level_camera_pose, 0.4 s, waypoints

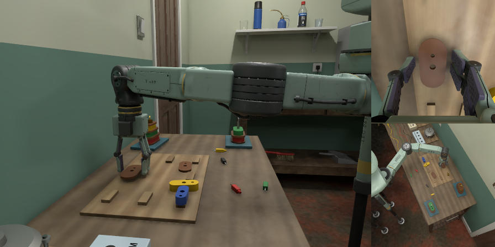R -153 266 716, 0 100 0, 99 0 -16, 62. Base. Camera 1098, 0 20 98, 100 1 0
R462566429500600500599500484062 B500500500

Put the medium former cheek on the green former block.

R462567429500600500599500485036 B501500500
